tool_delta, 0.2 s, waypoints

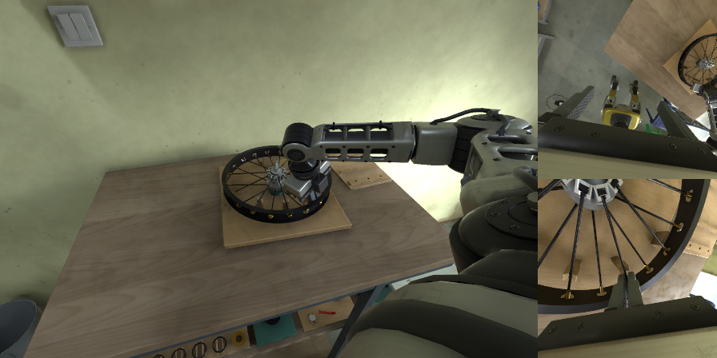R 119 430 452, 29 93 23, 67 -37 65, 4. L -265 -3 163, 0 100 0, 77 0 64, 110. Base. Head -39 39. Camera 507, 0 63 78, 100 0 0

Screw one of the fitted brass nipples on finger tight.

R500502502551500490496 L500500500 B500500500 E501500
